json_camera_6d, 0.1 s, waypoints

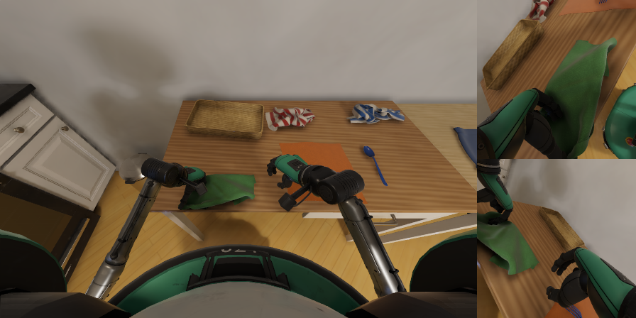R 123 62 516, -8 46 89, -42 -82 39, 29, tips 15 25 124, 23 69 125, 7 69 125, -10 40 66, -22 39 59. L -151 120 575, -11 75 65, -41 57 -72, 70, tips 6 27 115, 23 -58 124, 6 -59 124, -10 -42 59, -22 -40 53. Base. Head 0 52. Camera 1376, 0 -58 -82
{"right": {"position": [0.123, 0.062, 0.516], "rotation": [-0.903, 0.344, -0.257, -0.422, -0.819, 0.388], "gripper": 0.029, "thumb": [0.015, 0.025, 0.124], "index": [0.023, 0.069, 0.125], "middle": [0.007, 0.069, 0.125], "ring": [-0.010, 0.040, 0.066], "little": [-0.022, 0.039, 0.059]}, "left": {"position": [-0.151, 0.120, 0.575], "rotation": [0.907, 0.346, -0.240, -0.406, 0.567, -0.717], "gripper": 0.070, "thumb": [0.006, 0.027, 0.115], "index": [0.023, -0.058, 0.124], "middle": [0.006, -0.059, 0.124], "ring": [-0.010, -0.042, 0.059], "little": [-0.022, -0.040, 0.053]}, "base": [0.000, 0.000, 0.000], "head": [-0.001, 0.906]}

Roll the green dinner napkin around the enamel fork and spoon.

{"right": {"position": [0.123, 0.062, 0.516], "rotation": [-0.902, 0.349, -0.254, -0.426, -0.818, 0.386], "gripper": 0.029, "thumb": [0.015, 0.025, 0.124], "index": [0.023, 0.069, 0.125], "middle": [0.006, 0.070, 0.125], "ring": [-0.010, 0.040, 0.065], "little": [-0.021, 0.040, 0.059]}, "left": {"position": [-0.150, 0.120, 0.575], "rotation": [0.907, 0.346, -0.241, -0.406, 0.565, -0.718], "gripper": 0.071, "thumb": [0.006, 0.027, 0.114], "index": [0.023, -0.058, 0.125], "middle": [0.006, -0.060, 0.125], "ring": [-0.010, -0.042, 0.059], "little": [-0.021, -0.040, 0.053]}, "base": [0.000, 0.001, 0.001], "head": [0.015, 0.894]}
